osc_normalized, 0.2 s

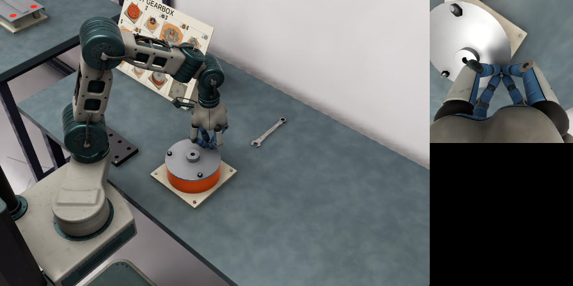R 475 -72 954, 0 0 -100, 96 -28 0, 12, tips 0 -16 156, 16 0 156, 0 15 157, -15 0 156. Base. Camera -242 -740 1966, 52 46 -72, 67 -74 0

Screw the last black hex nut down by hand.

[0.004, 0.000, 0.089, 0.000, 0.001, 0.008, 0.83, 0.000, -0.006, -0.002, 0.014, 0.000, 0.000, 0.000, 0.016, 0.000, -0.020, 0.000, 0.000, 0.000, 0.000, 0.000]
